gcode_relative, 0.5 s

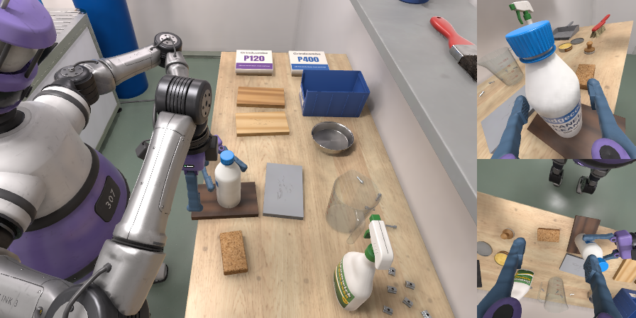R 438 -77 294, 0 0 -100, 0 100 0, 100. L 485 72 125, 60 -71 -36, -77 -64 0, 100. Camera 532 -440 779, -2 66 -75, 100 3 0

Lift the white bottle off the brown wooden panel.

T1 G91 G1 X0.0 Y-0.1 Z0.0
T2 G91 G1 X4.1 Y-4.3 Z0.2
